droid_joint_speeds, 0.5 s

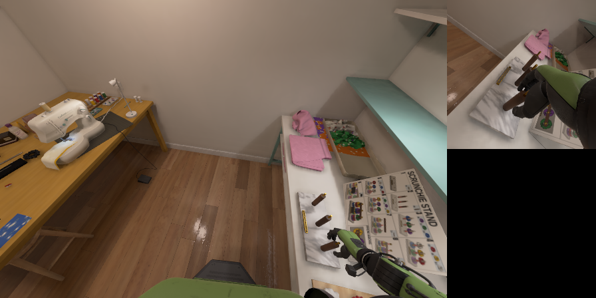R joints -52 68 106 -20 73, 282 -435 873, 0 0 -100, 100 -10 0, 39, tips 15 20 125, 24 74 126, 6 74 125, -10 41 66. Torso joints 836. Base. Head 5 48. Camera 129 6 1589, 67 6 -74, 9 -100 0

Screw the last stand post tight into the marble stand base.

[-0.02, 0.04, -0.09, 0.24, -0.15, 0.59, 0.000, 0.000, 0.000, 0.000, 0.000, 0.000, 0.000, 0.000, 0.000, 0.000, 0.000, 0.000, 0.004, 0.000, 0.000, 0.000, 0.00, 0.00]
